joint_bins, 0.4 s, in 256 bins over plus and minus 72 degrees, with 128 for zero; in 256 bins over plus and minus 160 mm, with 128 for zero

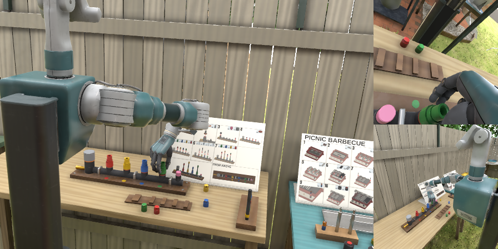R joints 74 33 -95 60 114 -95 -130, 525 -174 87, 0 2 -100, -90 43 1, 36, tips 15 21 125, 23 72 125, 7 73 125, -10 40 66, -21 39 60. Torso joints 819. Base. Camera -869 -568 745, 93 20 -30, 22 -97 5

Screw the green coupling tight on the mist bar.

131 121 122 127 116 117 99 98 128 128 128 128 128 128 128 128 128 128 128 128 128 128 128 127 128 128 128
